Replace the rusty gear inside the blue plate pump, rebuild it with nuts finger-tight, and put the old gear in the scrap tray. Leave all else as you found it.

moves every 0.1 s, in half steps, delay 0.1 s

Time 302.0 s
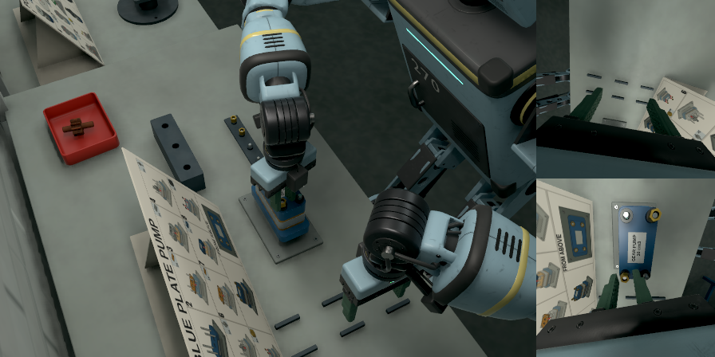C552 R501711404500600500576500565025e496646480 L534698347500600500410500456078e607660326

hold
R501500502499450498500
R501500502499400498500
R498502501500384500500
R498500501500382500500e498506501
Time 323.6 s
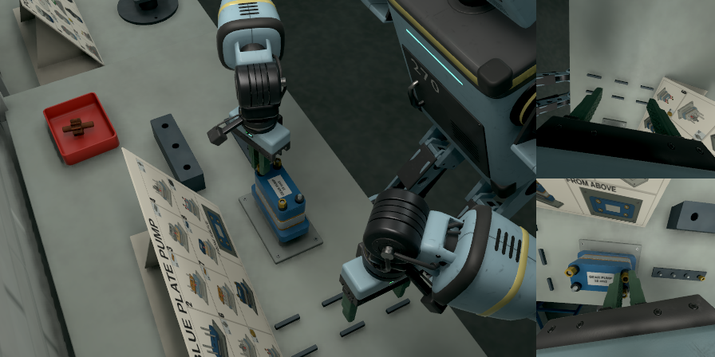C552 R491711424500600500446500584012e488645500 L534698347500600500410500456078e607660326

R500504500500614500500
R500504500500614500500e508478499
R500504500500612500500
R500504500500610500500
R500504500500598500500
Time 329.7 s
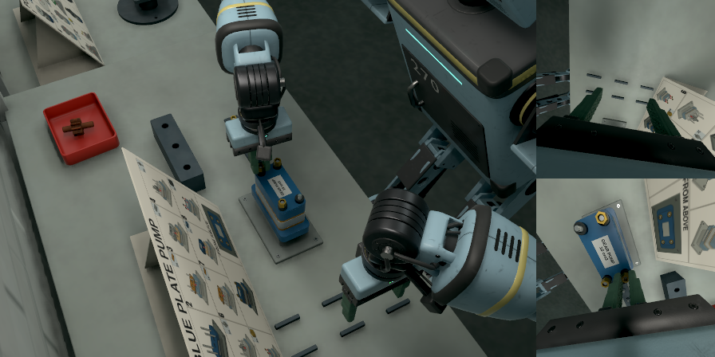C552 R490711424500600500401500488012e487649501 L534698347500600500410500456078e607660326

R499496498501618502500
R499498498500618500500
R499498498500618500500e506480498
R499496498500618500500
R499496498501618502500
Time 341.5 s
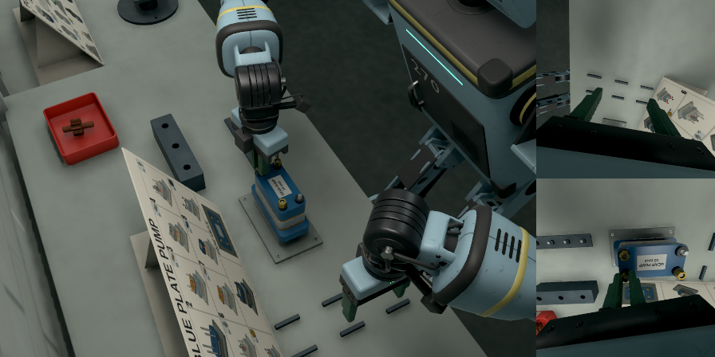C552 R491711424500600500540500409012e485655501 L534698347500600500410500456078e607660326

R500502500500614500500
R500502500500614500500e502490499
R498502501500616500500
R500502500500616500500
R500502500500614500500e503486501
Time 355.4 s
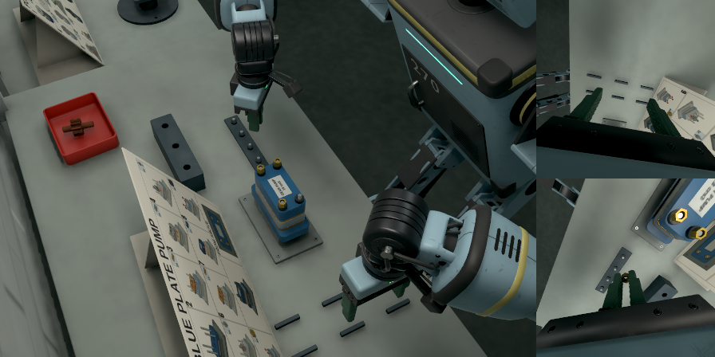C552 R490710447500600500486500401012e485646524 L534698347500600500410500456078e607660326

R550466392499422498500e510490394
R551464390499422498500e519488390
R552468391498422501500
R550478397498422501500
R543500411500422500500
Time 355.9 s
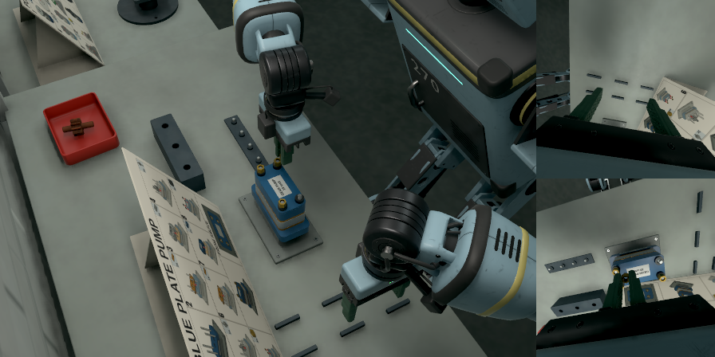C552 R503702421500600500550500413012e488644499 L534698347500600500410500456078e607660326

R533522430500422500500
R518532460498424501500
R506532484498426501500
R500522496498444501500
R500514500500464500500
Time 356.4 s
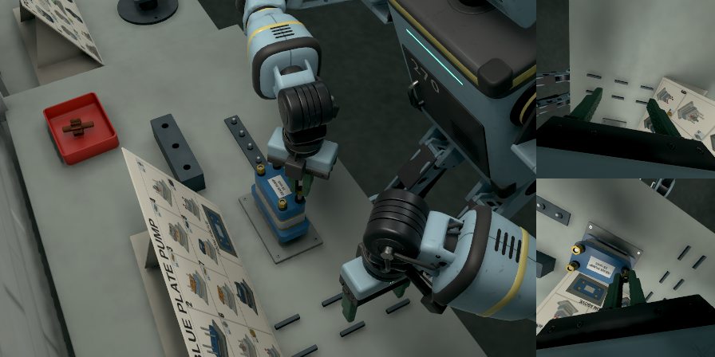C552 R509708407500600500596500471012e493651483 L534698347500600500410500456078e607660326

R500506500500482500500
hold
hold
R499502503
R499504503500504500500
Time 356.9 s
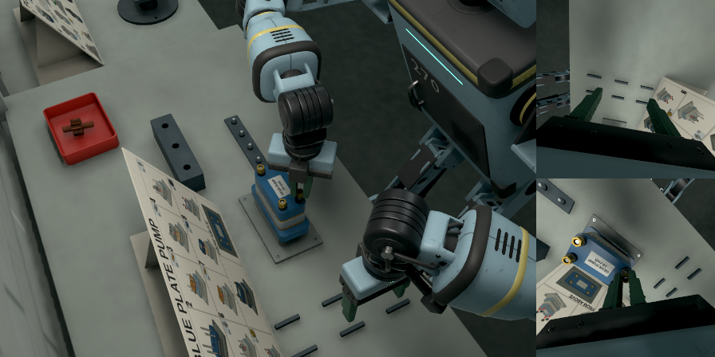C552 R509709408500600500598500478012e493652483 L534698347500600500410500456078e607660326

R499508503500522500500e501492502
R500510500500540500500e501494502
R498508501500548500500e500498500
R498506501500546500500
R498506501500530500500
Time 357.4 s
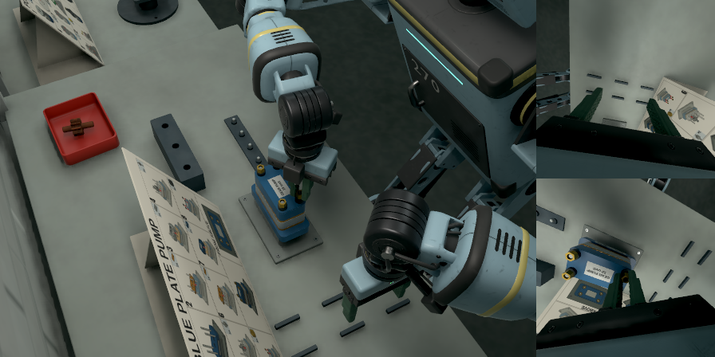C552 R509710408500600499585500448012e493651483 L535698347500600500410500456078e607660326

hold
hold
R498506501502546499500
R498506501502592499500
R498504501500608500500
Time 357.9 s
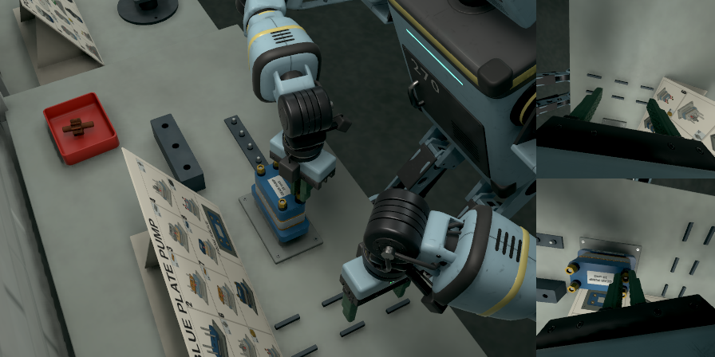C552 R509710407500600500559500420012e493650483 L534698347500600500410500456078e607660326

R498504501500610500500e503482503
R499504503500610500500
R499504503501610502500
R497504503502610499500
R497502503502608499500
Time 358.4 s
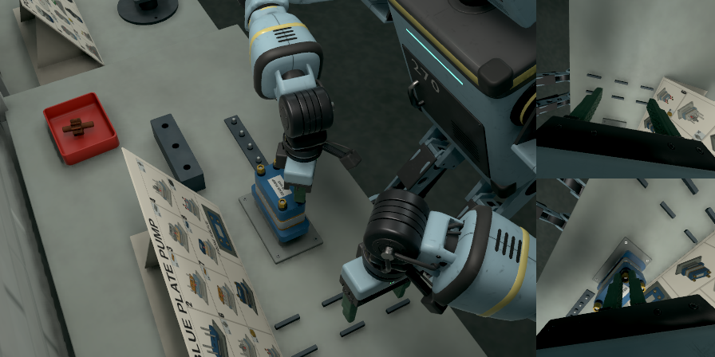C552 R509710407500600499461499408012e494646483 L534698347500600500410500456078e607660326

R497502503502610499500e506480500
R498502505502612499500
R500502504503610501500
R500502504503608501500
R500502504502610499500e511476495
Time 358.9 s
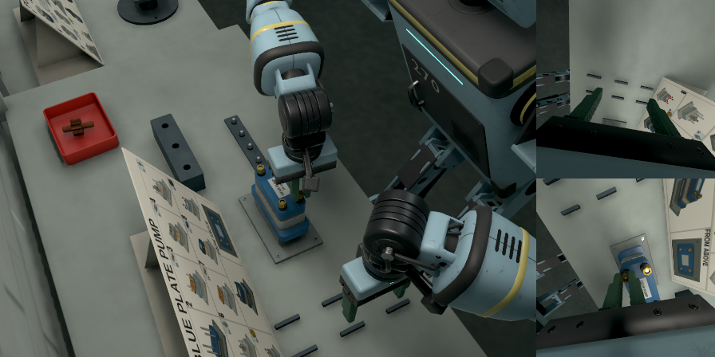C552 R509711407500600499401500487012e496641483 L534698347500600500410500456078e607660326

R500502504502610499500
R500502504503610501500
R500502504503608501500
R502502504502610499500
R502502504502610499500e517472495
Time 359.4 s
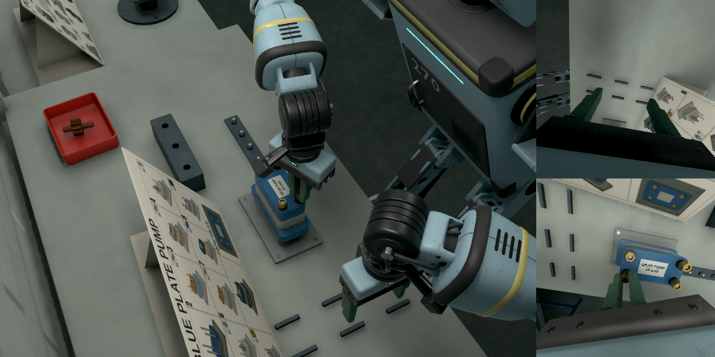C552 R509711408500600500438500578012e499635482 L534698347500600500410500456078e607660326

R502502504502608499500
R502502504502608499500
R502502504502608499500
R503502503502608499500
R503502503500598500500
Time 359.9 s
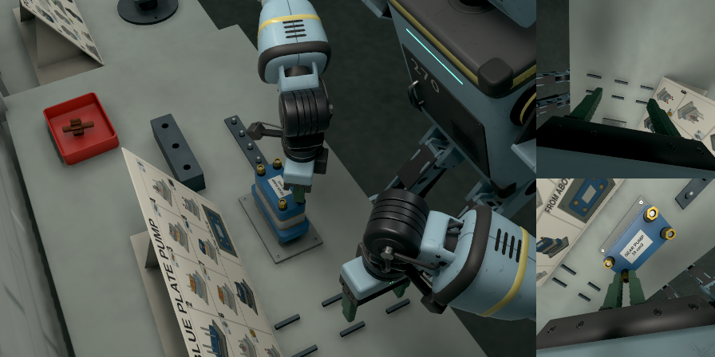C552 R509711408500600500535500594012e504628480 L534698347500600500410500456078e607660326

R501502502500580500514
R501502502502546499513
hold
hold
hold
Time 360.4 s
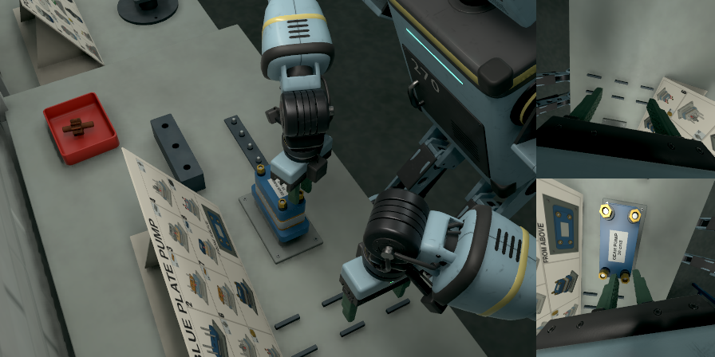C552 R509711408500600500568500574025e506626479 L534698347500600500410500456078e607660326

hold
R502500499500450500500e494506502
R502500499500400500500
R500500500500384500500
R498500501500384500500
R498500501500380500500
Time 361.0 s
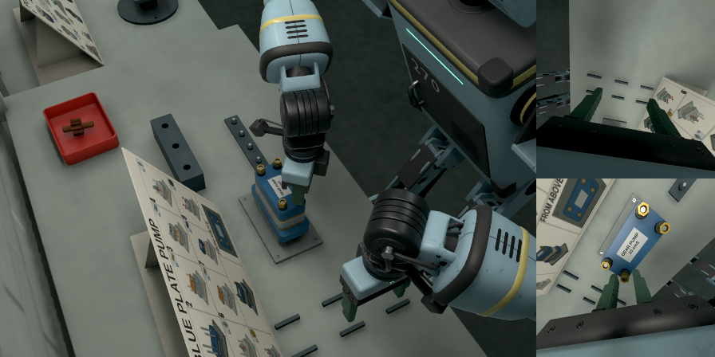C552 R509711408500600500504500600025e502631481 L534698347500600500410500456078e607660326

R500500500500380500500
R500500500500382500500
R500500500500382500500e488522503
R499500498500382500500
R500500500500384500500
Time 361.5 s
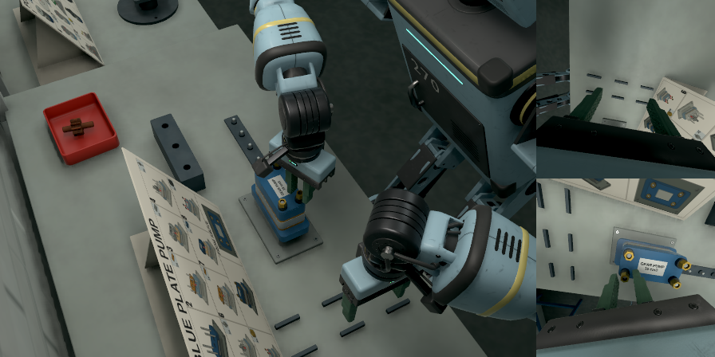C552 R509711408500600500411500546025e498639482 L534698347500600500410500456078e607660326

R500500500500384500500
R500502500500382500500e490520506
R500502500500384500500
R500500500500380500500
R502502499500380500500e495518498
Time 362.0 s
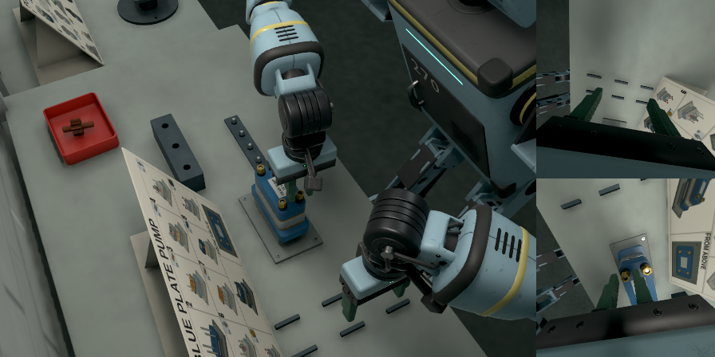C552 R509711408499600500420500441025e495645483 L534698347500600500410500456078e607660326

R499500498500384500500
R500500500502382499500
R500500500500380500500
R500502500500382500500e496512502
R500500500500384500500
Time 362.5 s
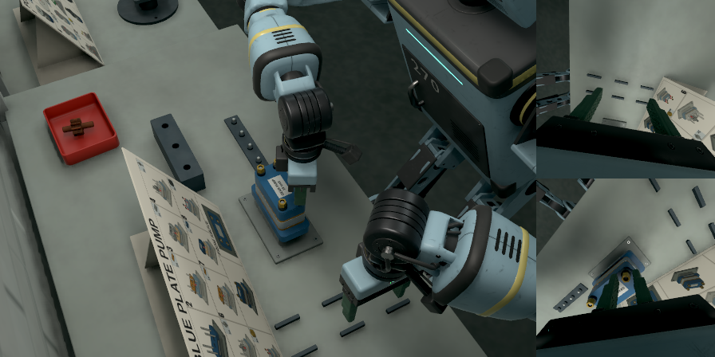C552 R509711407500600500519500402025e493649483 L534698347500600500410500456078e607660326

R501500502500382500500
R501500502500384500500
R500500500500398500500
R500500500502420499475
R500500500500454500500
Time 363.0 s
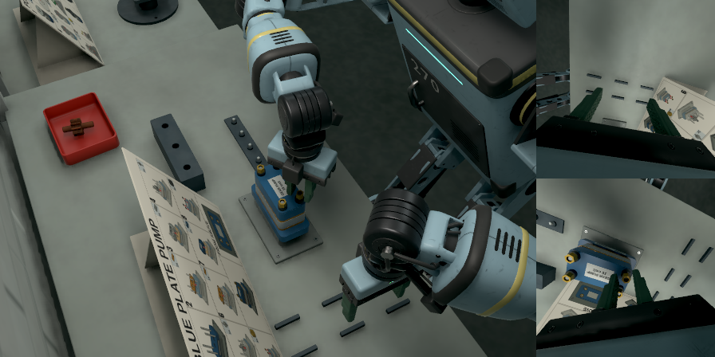C552 R509711408500600500594499466025e493653483 L534698347500600500410500456078e607660326

hold
hold
hold
hold
R500500500501550502500e504486498
R499500498501600502500
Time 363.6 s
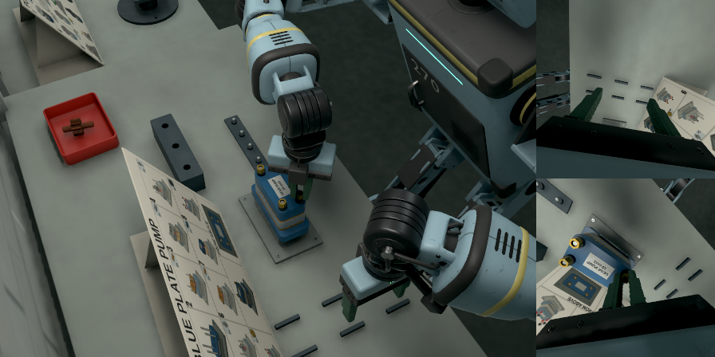C552 R509711408500600499597499474012e493652483 L534698347500600500410500456078e607660326

R499500498500618500500
R500500500500618500500
R498500501500618500500e504480500
R498500501500618500500
R498500501500618500500
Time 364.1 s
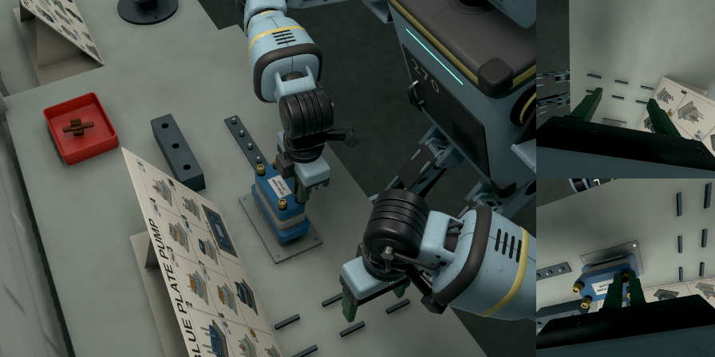C552 R509711407500600500520500402012e494648483 L534698347500600500410500456078e607660326

R498500501500618500500
R499500503500618500500e504482500
R499500503500618500500
R499500503500618500500
R500502504500618500500e506478500
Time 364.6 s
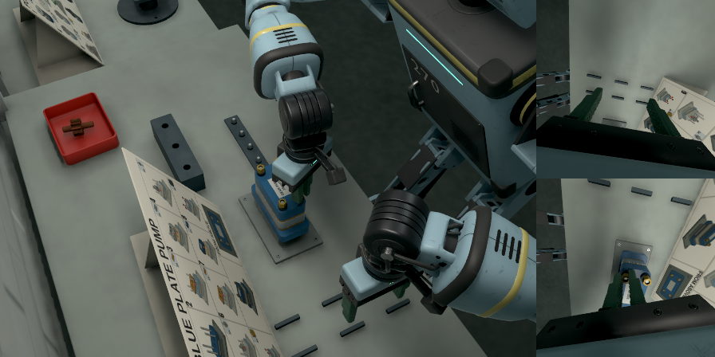C552 R509711407500600500421500439012e495644483 L534698347500600500410500456078e607660326

R500502504502620499500
R500502504502618499500
R500502506502618499500e511474500
R500502506502618499500
R500502506502616499500
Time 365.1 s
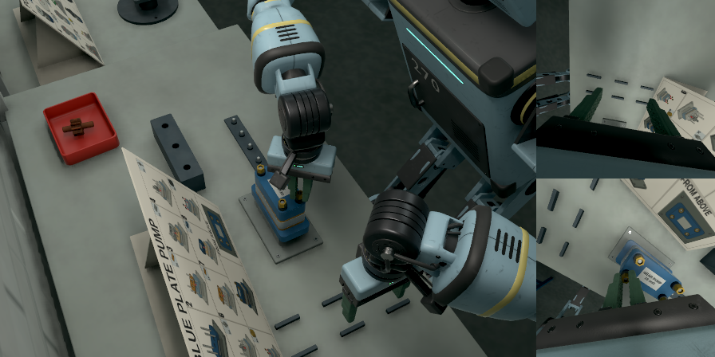C552 R509711407500600499411501546012e498638482 L534699347500600500410500456078e607660326

R502502506502616499500
R502502506502620499500e520468491
R504502505502616499500
R504500505504618498500
R504500505504616498500
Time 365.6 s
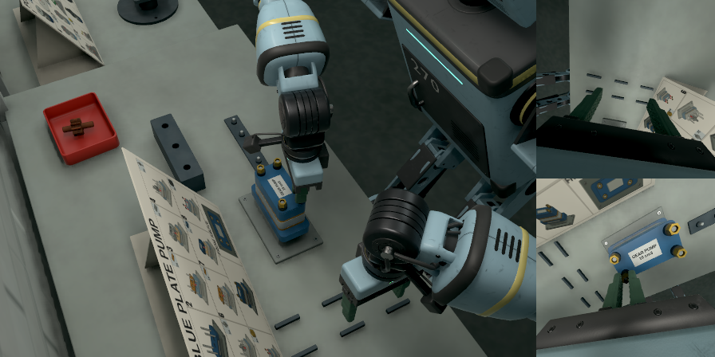C552 R509711408500600499502501600012e503630480 L534698347500600500410500456078e607660326

R503500503502602499500
R503500503502582499514
R503500501502548499513
R503500501500516500500
R500500500
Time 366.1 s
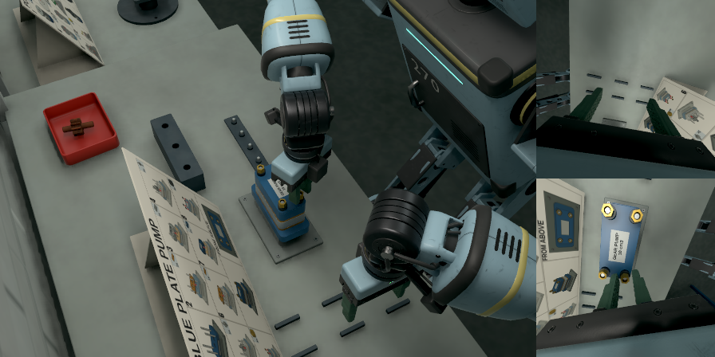C552 R509711408500600500568500574025e506626479 L534698347500600500410500456078e607660326

hold
hold
hold
R500500500500450500500
R500500500500400500500
